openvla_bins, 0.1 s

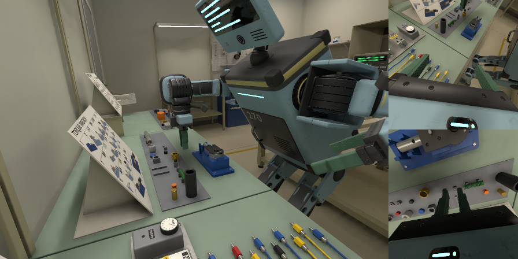R -38 57 742, 6 96 28, 30 25 -92, 21. L 263 52 382, -53 41 74, 72 -23 65, 110. Base. Camera 368, -6 -96 -28

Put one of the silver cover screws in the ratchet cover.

125 129 126 127 115 124 45 128 128 128 128 128 128 255 128 128 128
